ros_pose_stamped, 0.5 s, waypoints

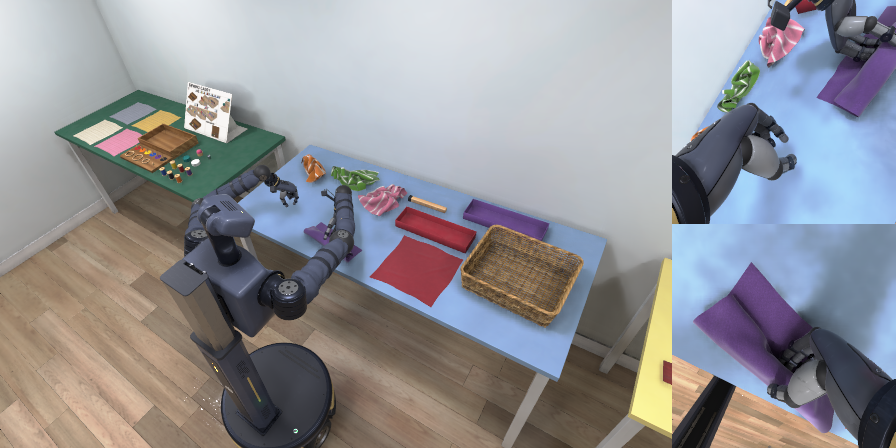R 529 1 29, -88 1 -48, 48 -1 -88, 26, tips 17 19 125, 22 61 126, 3 59 127, -13 55 122, -28 53 110. L 571 249 103, -7 4 -100, -85 51 8, 10, tips 15 -29 124, 15 -65 125, 6 -43 74, -10 -40 66, -21 -39 59. Base. Camera -409 -896 1336, 54 49 -69, 59 -80 -10
right_pose: {position: {x: 0.5290, y: 0.0010, z: 0.0292}, orientation: {x: -0.611, y: -0.605, z: 0.360, w: 0.362}}
right_gripper: {position: 0.0257}
right_thumb: {thumb_x: 0.0172, thumb_y: 0.0193, thumb_z: 0.1250}
right_index: {index_x: 0.0217, index_y: 0.0611, index_z: 0.1264}
right_middle: {middle_x: 0.0034, middle_y: 0.0590, middle_z: 0.1272}
right_ring: {ring_x: -0.0127, ring_y: 0.0554, ring_z: 0.1221}
right_little: {little_x: -0.0276, little_y: 0.0525, little_z: 0.1096}
left_pose: {position: {x: 0.5706, y: 0.2494, z: 0.1025}, orientation: {x: 0.493, y: -0.869, z: -0.036, w: 0.021}}
left_gripper: {position: 0.0103}
left_thumb: {thumb_x: 0.0149, thumb_y: -0.0287, thumb_z: 0.1242}
left_index: {index_x: 0.0151, index_y: -0.0648, index_z: 0.1250}
left_middle: {middle_x: 0.0064, middle_y: -0.0433, middle_z: 0.0740}
left_ring: {ring_x: -0.0099, ring_y: -0.0401, ring_z: 0.0659}
left_little: {little_x: -0.0210, little_y: -0.0389, little_z: 0.0595}
base: {forward: 0.0000, left: 0.0000, turn_left: 0.000}

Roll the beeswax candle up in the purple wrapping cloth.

right_pose: {position: {x: 0.5282, y: 0.0004, z: 0.0257}, orientation: {x: -0.611, y: -0.600, z: 0.362, w: 0.368}}
right_gripper: {position: 0.0379}
right_thumb: {thumb_x: 0.0162, thumb_y: 0.0081, thumb_z: 0.1250}
right_index: {index_x: 0.0216, index_y: 0.0619, index_z: 0.1263}
right_middle: {middle_x: 0.0034, middle_y: 0.0597, middle_z: 0.1272}
right_ring: {ring_x: -0.0126, ring_y: 0.0562, ring_z: 0.1221}
right_little: {little_x: -0.0276, little_y: 0.0532, little_z: 0.1095}
left_pose: {position: {x: 0.5711, y: 0.2492, z: 0.1020}, orientation: {x: 0.493, y: -0.869, z: -0.036, w: 0.021}}
left_gripper: {position: 0.0104}
left_thumb: {thumb_x: 0.0148, thumb_y: -0.0289, thumb_z: 0.1242}
left_index: {index_x: 0.0148, index_y: -0.0649, index_z: 0.1249}
left_middle: {middle_x: 0.0063, middle_y: -0.0434, middle_z: 0.0743}
left_ring: {ring_x: -0.0100, ring_y: -0.0400, ring_z: 0.0658}
left_little: {little_x: -0.0207, little_y: -0.0388, little_z: 0.0595}
base: {forward: 0.0000, left: 0.0000, turn_left: -0.001}
